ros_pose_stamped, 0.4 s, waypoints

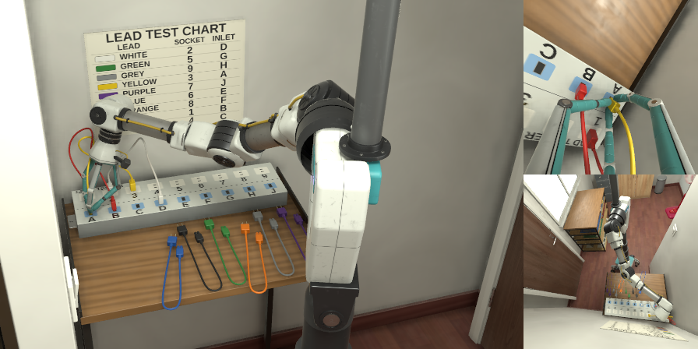R 628 -538 889, 25 26 -93, 88 34 33, 10, tips 0 -5 195, 13 5 199, -15 4 199. Base. Camera 118 1087 2116, 2 -83 -56, -100 -5 3
pose: {position: {x: 0.6283, y: -0.5384, z: 0.8892}, orientation: {x: 0.543, y: 0.819, z: 0.181, w: 0.032}}
gripper: {position: 0.0098}
thumb: {thumb_x: 0.0000, thumb_y: -0.0050, thumb_z: 0.1954}
index: {index_x: 0.0127, index_y: 0.0050, index_z: 0.1986}
middle: {middle_x: -0.0146, middle_y: 0.0041, middle_z: 0.1986}
base: {forward: 0.0000, left: 0.0000, turn_left: 0.000}

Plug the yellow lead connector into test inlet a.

pose: {position: {x: 0.6281, y: -0.5392, z: 0.8848}, orientation: {x: 0.542, y: 0.823, z: 0.169, w: 0.018}}
gripper: {position: 0.0071}
thumb: {thumb_x: 0.0000, thumb_y: 0.0035, thumb_z: 0.1923}
index: {index_x: -0.0110, index_y: -0.0063, index_z: 0.1889}
middle: {middle_x: 0.0111, middle_y: -0.0063, middle_z: 0.1885}
base: {forward: 0.0000, left: -0.0001, turn_left: 0.000}
